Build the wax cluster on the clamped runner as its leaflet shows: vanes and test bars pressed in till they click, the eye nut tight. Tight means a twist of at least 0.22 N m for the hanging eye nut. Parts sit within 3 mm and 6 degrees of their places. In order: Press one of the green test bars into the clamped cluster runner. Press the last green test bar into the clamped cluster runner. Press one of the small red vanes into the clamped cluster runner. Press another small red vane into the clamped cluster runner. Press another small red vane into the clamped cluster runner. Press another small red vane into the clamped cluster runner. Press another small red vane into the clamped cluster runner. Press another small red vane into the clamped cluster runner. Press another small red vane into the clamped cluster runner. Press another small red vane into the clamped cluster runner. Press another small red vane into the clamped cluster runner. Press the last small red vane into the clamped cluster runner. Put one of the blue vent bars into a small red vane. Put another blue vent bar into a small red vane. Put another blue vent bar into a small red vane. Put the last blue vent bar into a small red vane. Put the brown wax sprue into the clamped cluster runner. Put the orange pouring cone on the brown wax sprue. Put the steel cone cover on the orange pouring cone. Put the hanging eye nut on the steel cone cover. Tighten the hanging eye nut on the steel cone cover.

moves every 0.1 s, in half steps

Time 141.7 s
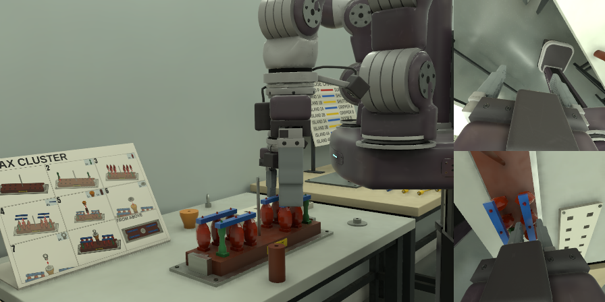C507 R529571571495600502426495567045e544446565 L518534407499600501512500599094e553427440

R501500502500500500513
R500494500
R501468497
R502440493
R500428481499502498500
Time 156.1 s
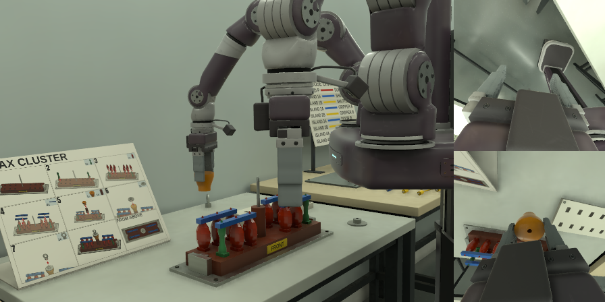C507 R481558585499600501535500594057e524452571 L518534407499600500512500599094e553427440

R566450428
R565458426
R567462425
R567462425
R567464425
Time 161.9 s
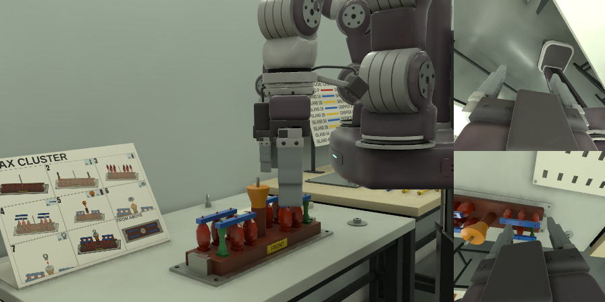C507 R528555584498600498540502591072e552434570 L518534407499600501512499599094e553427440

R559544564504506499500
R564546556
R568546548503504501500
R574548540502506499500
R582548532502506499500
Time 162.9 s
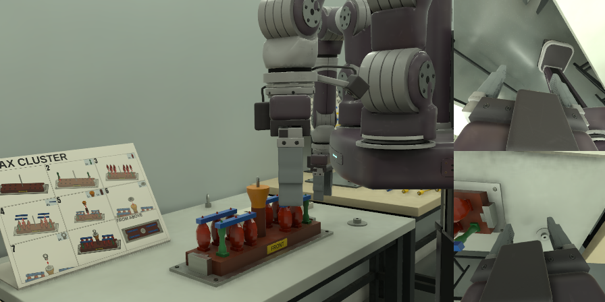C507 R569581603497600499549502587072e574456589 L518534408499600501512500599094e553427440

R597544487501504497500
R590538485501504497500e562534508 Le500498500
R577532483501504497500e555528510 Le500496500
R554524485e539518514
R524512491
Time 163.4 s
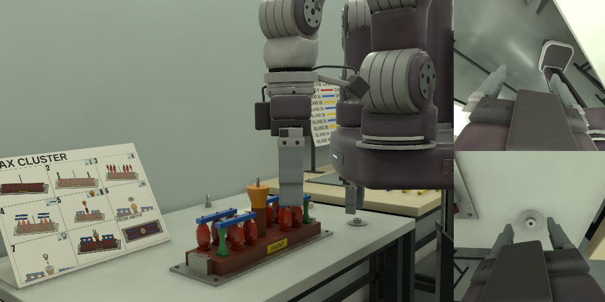C507 R591590600497600500551502586072e589465587 L518534407499600501512500599094e553426440

hold
hold
hold
hold
hold
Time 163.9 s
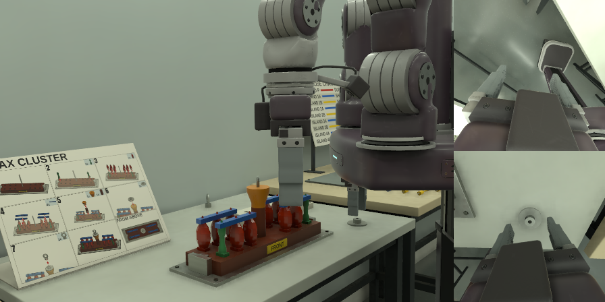C507 R591591599498600500551501586072e590465589 L518534408499600501512500599094e553426440

hold
R499500498
hold
hold
hold
R501516502502502499474
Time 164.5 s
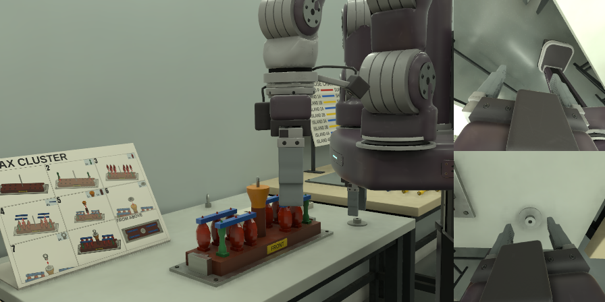C507 R591591599499600500552501586072e590465588 L518534408499600501512500599094e553426440

R503532501
R502530499
R500522500
hold
R500502500
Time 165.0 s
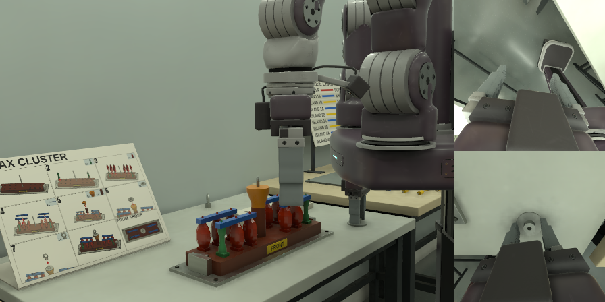C507 R592597600499600500552500585046e590472589 L518534408499600500512500599094e553426440

R500500500500500500500
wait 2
R500498500500500500460
R500498500500500500460
R500500500500500500460
hold
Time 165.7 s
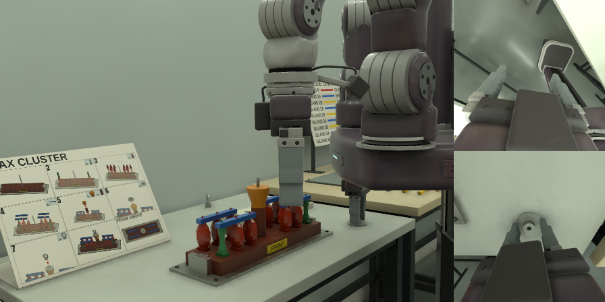C507 R592598599499600500552500585028e590472589 L518534408499600500512500599094e553426440

R499498498500500500460
R500498500500500500490
R500494500500500500490
R496470501500500500490
R489442504
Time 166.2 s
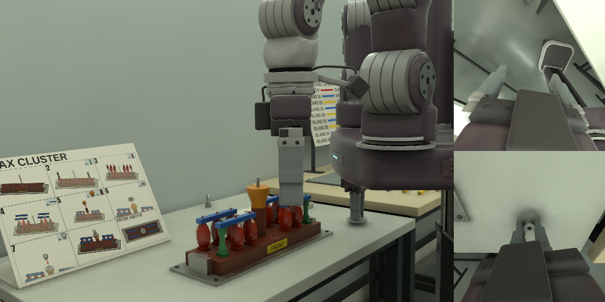C507 R591593600499600501552500585023e590469589 L518534408499600500512500599094e553426440

R472424506
R454418508
R438426510
R426434512
R417442511
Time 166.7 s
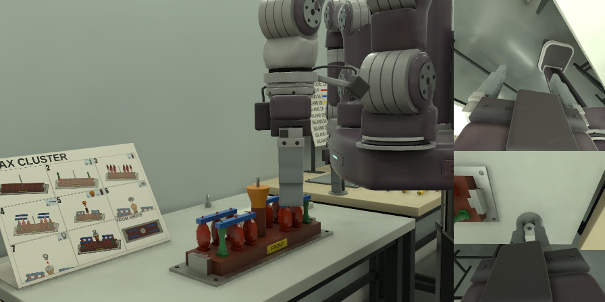C507 R576573602500600501552499585023e579449592 L518534408499600500512500599094e553426440

R409448507
R406454499
R407460495
R413466489
R423472485
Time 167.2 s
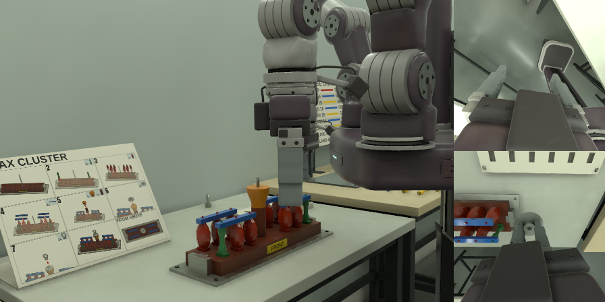C507 R552563600499600501552500585023e558438593 L518534408499600500512500599094e553426440

R437476484
R453482483
R464484483500500500500
R469484484
R466484482
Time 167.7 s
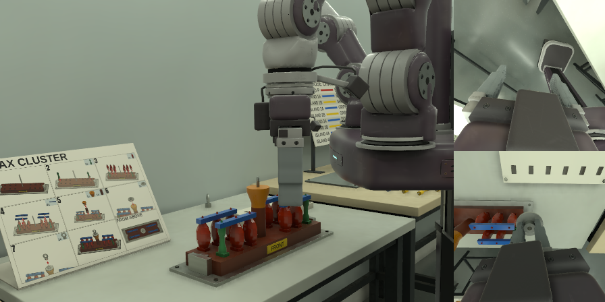C507 R540559595498600500552500585023e549434587 L518534408499600500512500599094e553426440

R453480468
R442474451
R442472438
R445472430
R453474421
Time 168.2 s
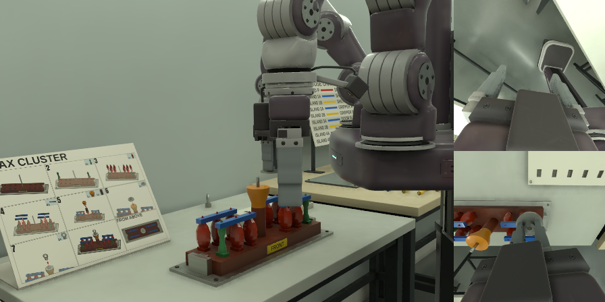C507 R525553580499600501552499585023e544430572 L518534407499600500512500599094e553426440

R458474413
R465476406
R470478404
R479482406
R485486410
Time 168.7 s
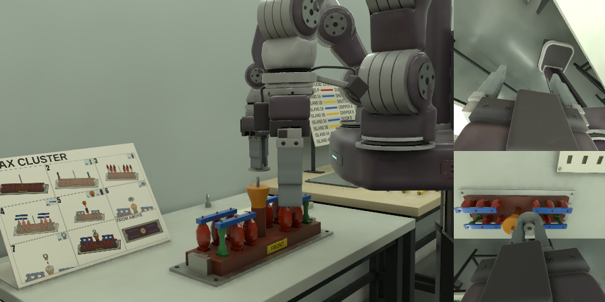C507 R516547555499600501552500585023e544427555 L518534407499600500512500599094e553426440

R490494423497500499500
R495500438
R497500463
hold
hold
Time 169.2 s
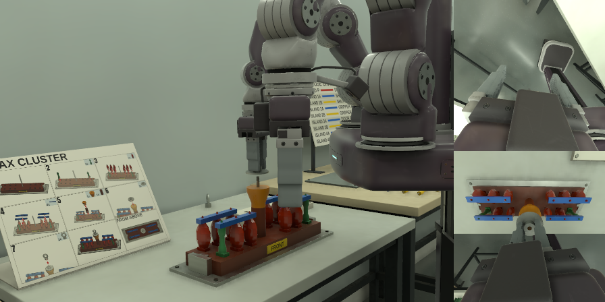C507 R515547544499600500552500585023e543427547 L518534407499600501512500599094e553426440

hold
R503500501
hold
R503502501501500502500
R503504501
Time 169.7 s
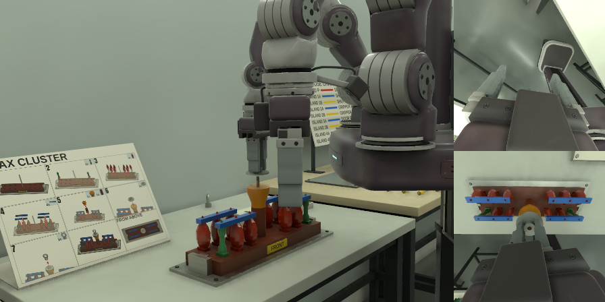C507 R515548544499600500552500585023e543427547 L518534407499600501512500599094e553426440

R503506501
R503508501
R503512501
R503514501
R503508501
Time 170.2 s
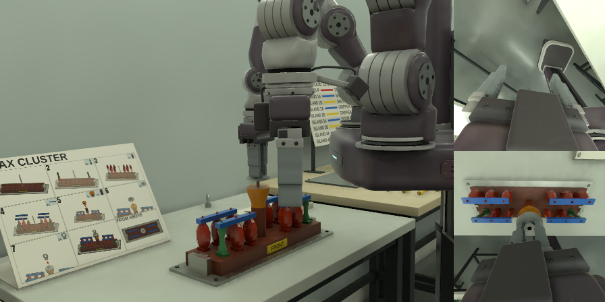C507 R515551544499600500552500585023e540429546 L518534407499600501512500599094e553426440

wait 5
R503498501
hold
hold
R503520501
R503538501e470528498
R503528501
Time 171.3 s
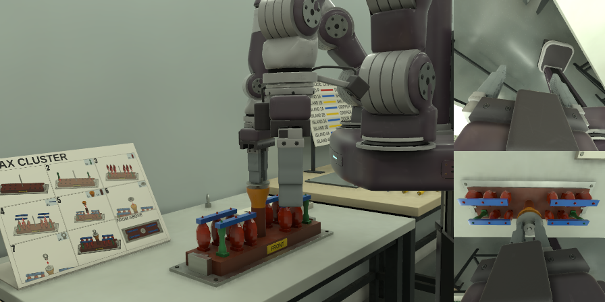C507 R515556544498600500552500585023e536432546 L518534407499600501512500599094e553427441

hold
hold
hold
R503502503500500500519
hold
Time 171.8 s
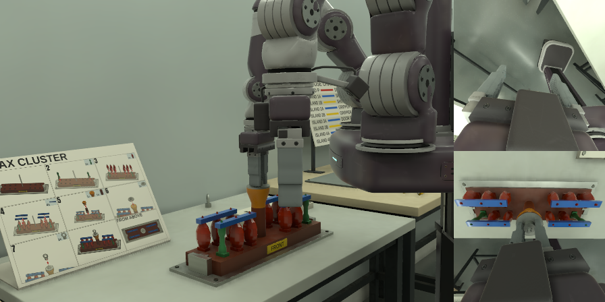C507 R515557544498600500552501585038e535433546 L518534407499600501512500599094e553427441

R503500501
hold
R500494500
R501478502
R503458501
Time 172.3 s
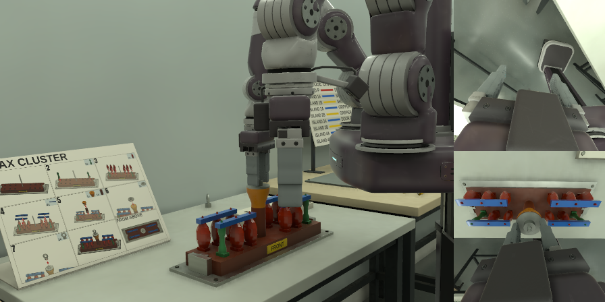C507 R515555544498600500552501585042e537432546 L518534407499600501512500599094e553427441

R503448501
R503450501
R503470501
hold
hold
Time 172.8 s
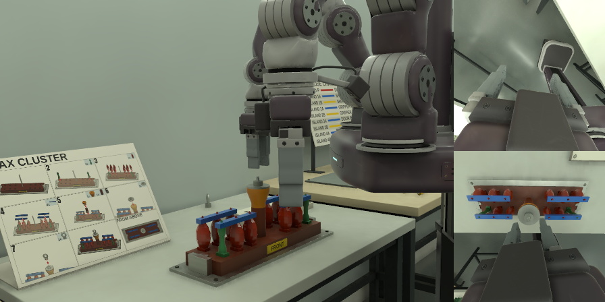C507 R516545544498600500552501585042e547426547 L518534407499600501512500599094e553427441

hold
hold
hold
B501496500
R501498502 B506484500
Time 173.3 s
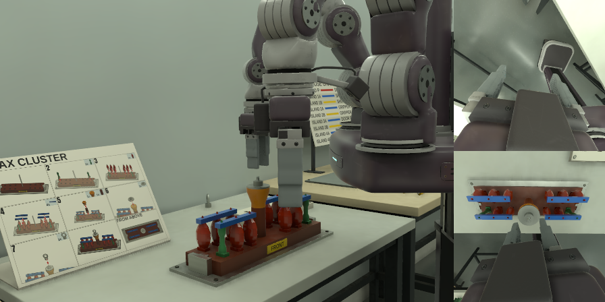C507 R516545545498600501552500585042e546426548 L518535408499600501512499599094e553427441

B512470501
B516461501
B517459501
B514465500
B509479500
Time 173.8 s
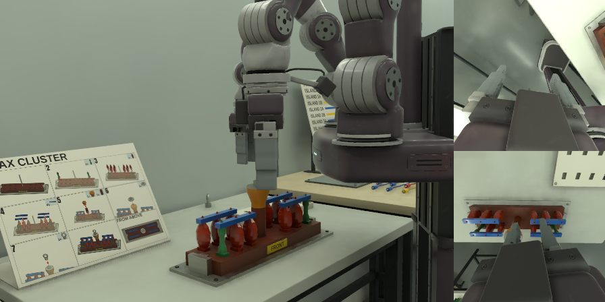C507 R509546568498600500552501585042e541426568 L512534431499600500512500599094e548427461

hold
hold
hold
hold
hold
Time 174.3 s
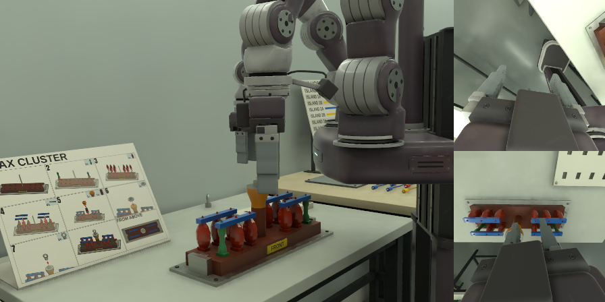C507 R510545566498600501552500585042e540426569 L512535429499600501512499599094e547427463

hold
hold
hold
R492508526500508500500
R483520559500516500500
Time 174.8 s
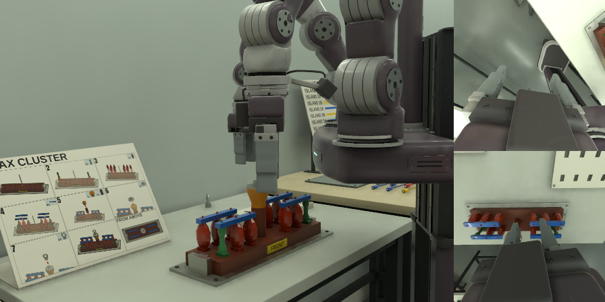C507 R508547570498600500555501583042e539427571 L512535429499600501512499599094e547427463

R476530583500520500500
R470534596500522500500
R469536598500524500500
R469536598503526501500
R470534600503526501500
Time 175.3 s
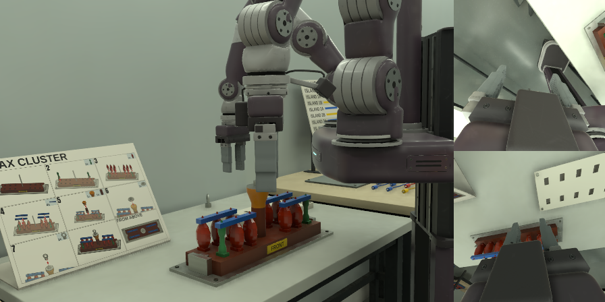C507 R500556596499600500572501569042e528435586 L512534429499600501512500599094e547427463

R470534600503526501500
R470536600503526501500
R470536600502526499500
R470536600502526499500
R469534598503524501500
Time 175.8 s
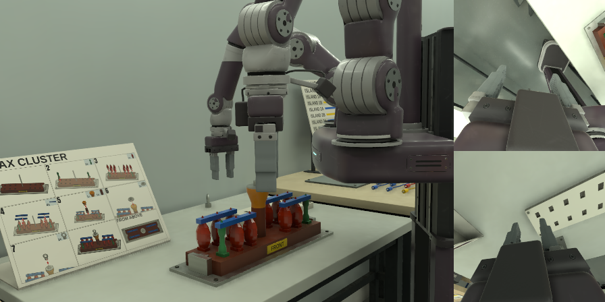C507 R491566623500600500587500550042e521448604 L512534429499600501512500599094e547427463

R469534598503524501500
R469536598503526501500
R470536600501526502500
R471534597501526502500
R472534593503524501500
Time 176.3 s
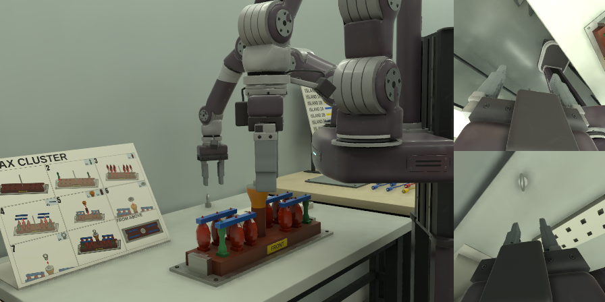C507 R482576650500600499596501528042e518466619 L512534430499600501512500599094e547427463

R473532586503522501500
R478526574503520501500
R482520557503516501500
R492510531
R497502510
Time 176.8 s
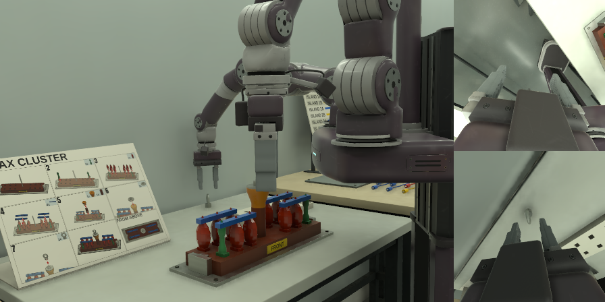C507 R477582665500600500599500515042e518484627 L512534430499600500512500599094e547427463

hold
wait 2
R502498499
hold
R501496497
hold
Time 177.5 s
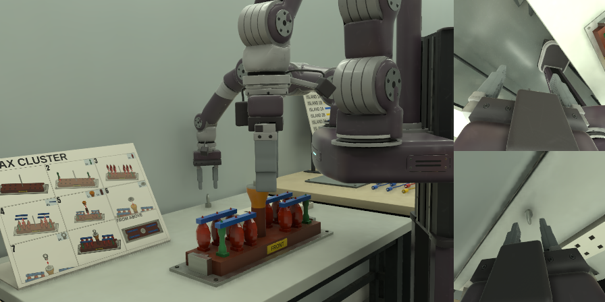C507 R477582665499600500599501515042e518484627 L512534430499600500512500599094e547427463

hold
hold
R500530500500496500500
R500558500500492500500
R500556500500494500500
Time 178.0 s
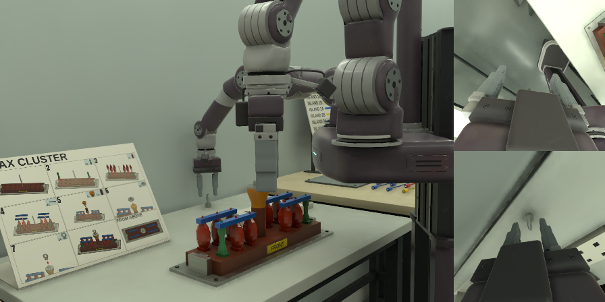C507 R477590665500600500598500518042e517490627 L512534430499600500512500599094e547427463

R502540499
R503520497
R501504497
hold
R502498499
